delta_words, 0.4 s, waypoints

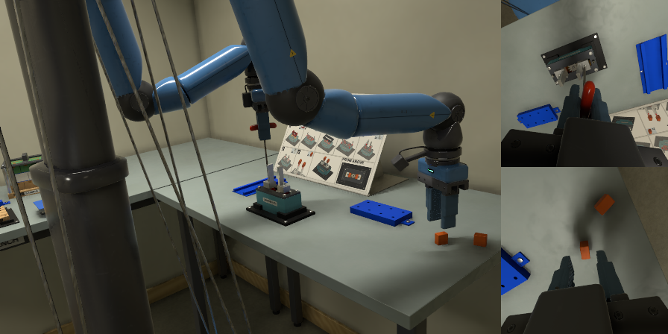R 359 381 823, 0 100 0, 24 0 -97, 34. L 13 225 1109, 1 100 0, -10 0 100, 16. Base. Camera 1238, -3 27 96, 99 10 0

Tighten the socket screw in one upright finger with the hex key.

L down 4 close 7 B500500500
